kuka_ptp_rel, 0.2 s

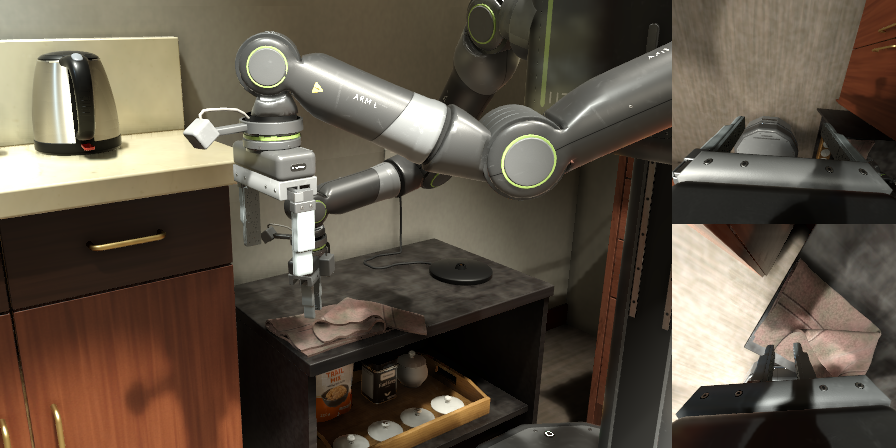R joints -10 37 93 36 -86 51, 315 -469 538, -6 -2 -100, -78 -62 6, 26. L joints 65 -22 52 -3 -114 32, 594 -91 826, 0 0 -100, 0 -100 0, 110. Torso joints 580. Camera 939 556 1083, -53 -80 -30, -83 55 0

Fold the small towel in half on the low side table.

R: PTP_REL {A1 -0.61, A2 -0.80, A3 0.69, A4 -0.61, A5 0.93, A6 -7.45}
L: PTP_REL {A1 0.03, A2 0.02, A3 -0.09, A4 0.04, A5 0.05, A6 0.01}
